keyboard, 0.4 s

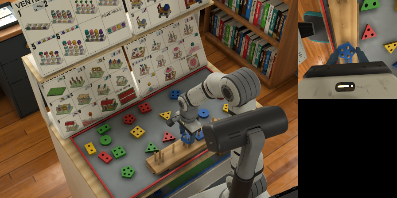R 119 1370 1035, 1 100 -1, -57 1 82, 56. Base. Camera 2299, -2 74 68, 100 3 0

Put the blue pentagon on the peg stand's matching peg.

> f36 s1 x4
